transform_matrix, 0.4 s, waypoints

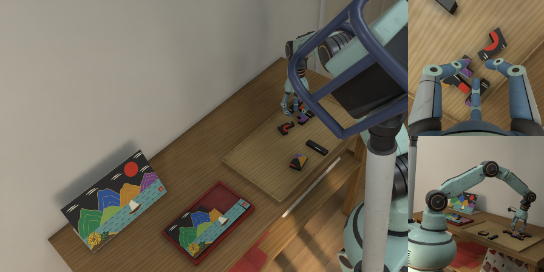R 479 -224 56, -20 26 -94, 97 15 -17, 41, tips 0 -29 146, 24 14 146, -25 14 147. Base. Camera -226 748 1221, 56 -40 -73, -69 -71 -13
matrix: -0.103 0.974 -0.202 0.479 0.954 0.154 0.258 -0.224 0.282 -0.166 -0.945 0.056; gripper: 0.041; thumb: 0.000 -0.029 0.146; index: 0.024 0.014 0.146; middle: -0.025 0.014 0.147
base: 0.000 0.000 0.000

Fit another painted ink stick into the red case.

matrix: -0.103 0.974 -0.201 0.479 0.954 0.154 0.257 -0.223 0.281 -0.166 -0.945 0.036
